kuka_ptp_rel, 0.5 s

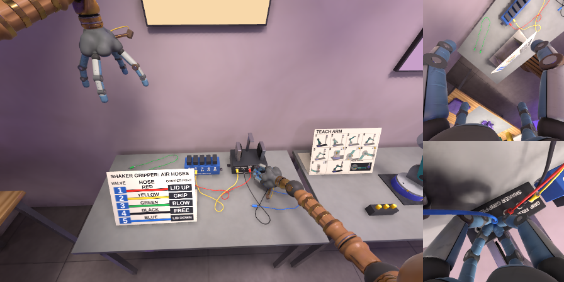R joints 79 38 -102 82 67 -19 -42, 780 -317 59, 78 37 -51, 38 37 85, 6, tips 0 -16 177, 14 7 175, -1 9 174, -9 -3 174. L joints 46 106 -78 76 -77 105 -57, 764 335 658, 0 0 -100, 0 -100 0, 195, tips 0 110 179, 110 0 179, 0 -110 179, -110 0 179. Torso joints 516. Base. Camera 119 -3 964, 72 -3 -69, -4 -100 0

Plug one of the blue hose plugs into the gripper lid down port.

R: PTP_REL {A1 -1.02, A2 0.23, A3 0.67, A4 -0.62, A5 0.35, A6 0.06, A7 0.02}
R: GRIP(0.0)
L: PTP_REL {A1 -0.06, A2 -0.02, A3 -0.04, A4 -0.12, A5 -0.03, A6 0.00, A7 -0.07}
